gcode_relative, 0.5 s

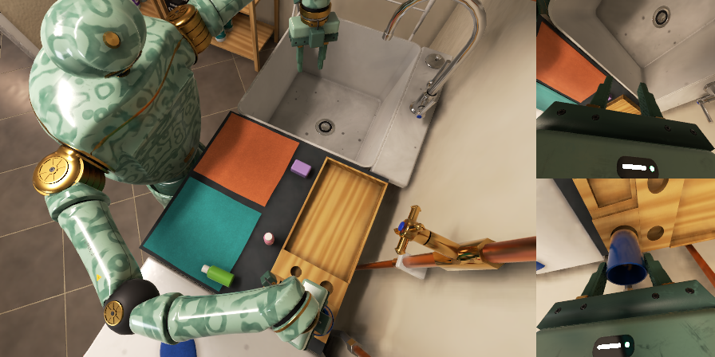R 716 -261 103, 37 -2 -93, 3 100 -1, 63. L 454 298 189, 10 -15 -98, 82 57 0, 45. Base. Camera 603 -226 745, -18 30 -94, 90 44 -3

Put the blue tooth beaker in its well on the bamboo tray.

T1 G91 G1 X-1.9 Y1.9 Z-4.5 A0.0 B0.0 C0.0 S44.1
